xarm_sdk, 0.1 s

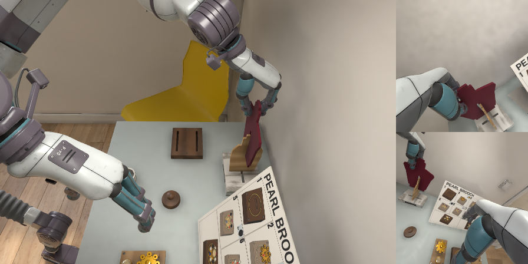R 601 23 298, 0 0 -100, 100 0 0, 119, tips 21 -13 152, 30 130 154, 6 130 155. L 808 382 266, 2 -1 -100, -97 -25 -2, 0, tips 21 -47 153, 29 -67 154, 6 -66 154. Camera 800 -136 710, -18 66 -73, 96 29 2
right.set_servo_cartesian([600.6, 23.3, 297.8, 180.0, 0.0, 89.9])
right.set_gripper_position(850)
right.move_thumb(21.3, -13.4, 151.9)
right.move_index(30.0, 129.5, 153.6)
right.move_middle(5.7, 130.2, 154.5)
left.set_servo_cartesian([808.4, 381.6, 265.8, -179.0, -0.8, -75.8])
left.set_gripper_position(0)
left.move_thumb(21.3, -46.6, 152.7)
left.move_index(29.4, -67.3, 154.1)
left.move_middle(6.0, -66.2, 154.4)

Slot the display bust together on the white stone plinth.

right.set_servo_cartesian([600.6, 23.1, 297.8, 180.0, 0.0, 89.9])
left.set_servo_cartesian([808.3, 381.5, 260.9, -179.0, -0.9, -75.8])
left.move_thumb(21.4, -71.6, 141.8)
left.move_index(29.2, -51.9, 147.8)
left.move_middle(7.0, -55.2, 148.4)
